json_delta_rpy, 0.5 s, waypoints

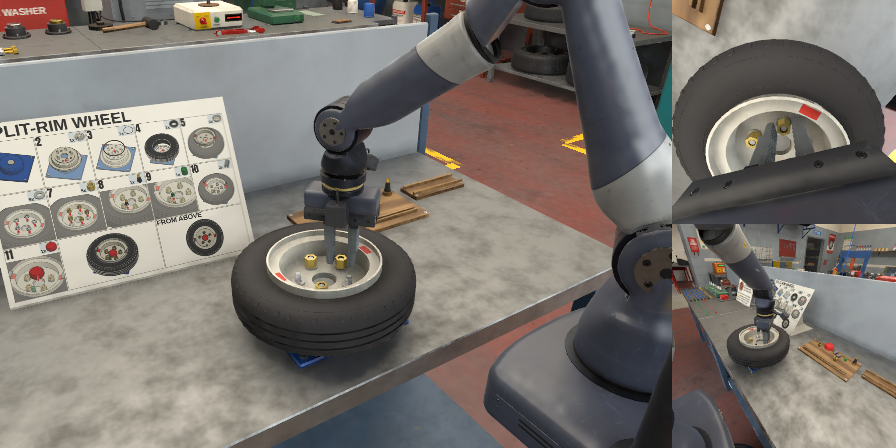R 439 215 86, 0 0 -100, -74 -68 0, 23. Base. Camera -202 661 573, 73 -49 -48, -55 -83 2

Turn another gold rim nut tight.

{"arm": {"position": {"x": -0.5, "y": -0.3, "z": 0.7}, "rotation": {"roll": 0.1, "pitch": 0.0, "yaw": 68.2}}}
